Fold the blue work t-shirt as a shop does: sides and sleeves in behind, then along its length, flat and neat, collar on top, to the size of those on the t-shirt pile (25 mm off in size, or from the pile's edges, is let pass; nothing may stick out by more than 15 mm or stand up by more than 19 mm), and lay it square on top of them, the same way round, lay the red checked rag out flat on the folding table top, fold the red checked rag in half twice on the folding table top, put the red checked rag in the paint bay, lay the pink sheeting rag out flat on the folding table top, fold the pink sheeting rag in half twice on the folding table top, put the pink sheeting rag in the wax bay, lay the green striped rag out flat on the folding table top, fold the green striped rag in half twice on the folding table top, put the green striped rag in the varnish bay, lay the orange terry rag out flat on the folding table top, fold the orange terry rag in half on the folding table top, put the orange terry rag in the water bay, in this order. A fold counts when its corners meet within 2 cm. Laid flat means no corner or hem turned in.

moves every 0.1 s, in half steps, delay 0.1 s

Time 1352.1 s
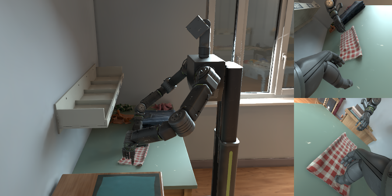C518 R483705659500600501482501402036t513515605i517563605m503564605r490564602l477566591e539630721 L473693568500600499526499403050t513492605i517429605m503429605r490429602l477428592e536616515

R503534499
R503532499
R503524499
R502516501
R502508501
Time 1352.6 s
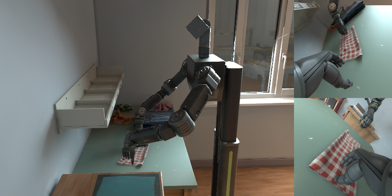C518 R483712659500600501482501402036t513515605i517563605m503564605r490564602l477566591e539633718 L473693568500600499526499403050t513492605i517429605m503429605r490429602l477428592e536616515

hold
hold
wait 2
R500502500
R502504501
R502506501
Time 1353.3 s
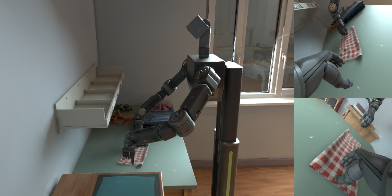C518 R483713659500600501482501402036t513515605i517563605m503564605r490564602l477566591e539633717 L473693568500600499526499403050t513492605i517429605m503429605r490429602l477428592e536616515

R502508501
R502508501
R502510501
Ri501501500
Rt500501500
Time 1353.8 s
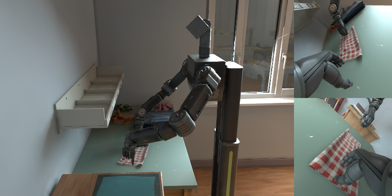C518 R483713659500600501482501402036t513514604i517563605m503563605r490564602l477566591e539633717 L473693568500600500526500403050t513492605i517429605m503429605r490429602l477428592e536616515

Rm501501500
hold
Ri500502500m500501501
Rt499502500m500501501
R503508499t499505500i500496500m500496500r500495500l500494500
R501506494m500495500
R501506489r500495500l500494500
R500506487t500505500i500496500m500496500r500495500l500495500
R500506485t500505500i500496500m500496500r500495500l500494500
